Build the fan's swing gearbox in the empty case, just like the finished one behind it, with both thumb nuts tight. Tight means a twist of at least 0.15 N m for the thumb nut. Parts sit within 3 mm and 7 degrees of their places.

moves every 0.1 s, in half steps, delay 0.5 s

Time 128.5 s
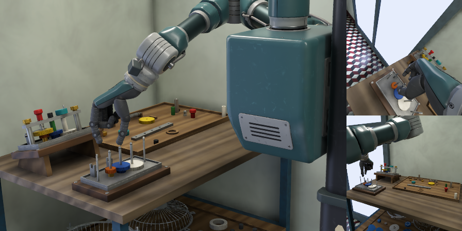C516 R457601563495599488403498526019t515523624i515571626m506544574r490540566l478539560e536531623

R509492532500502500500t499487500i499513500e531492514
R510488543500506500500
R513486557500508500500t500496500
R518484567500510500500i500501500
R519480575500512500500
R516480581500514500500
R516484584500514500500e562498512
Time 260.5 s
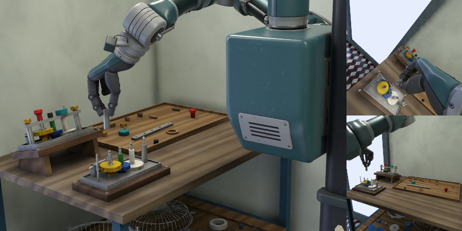C516 R455585565500600501413500550005t515536625i524557625m506556626r490542559l479541553e531519616

R501526499e494508498
R500514497
hold
hold
hold
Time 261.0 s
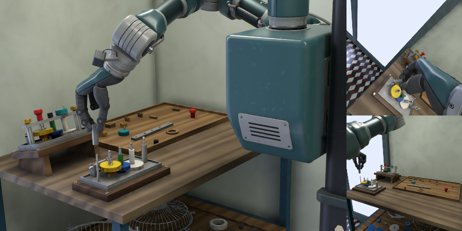C516 R451591554500600501412500548005t515536625i524557625m506556626r490542559l479541553e520521608

hold
hold
R500500500
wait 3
R500502497
R500504494504500501500
R501506493510500501500
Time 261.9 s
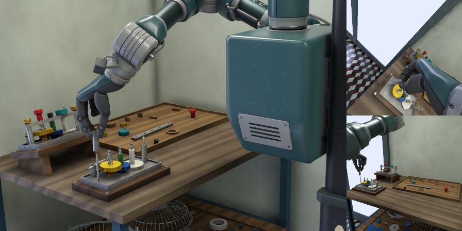C516 R451594554500600500412500548005t515536625i524557625m506556626r490542559l479541553e519521608

R501506490511500502500
R501504493510500501500
R501502496
hold
hold
hold
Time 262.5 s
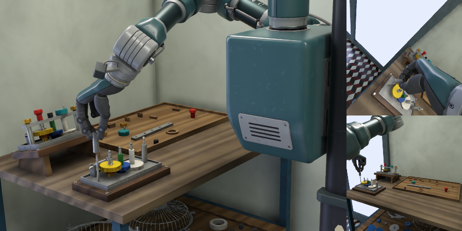C516 R451595554500600505413497548005t515536625i524557625m506556626r490542559l479541553e517521606

hold
R500502497
R501504499
R501504499
R501504499
R500504497
R500504497
R500504497
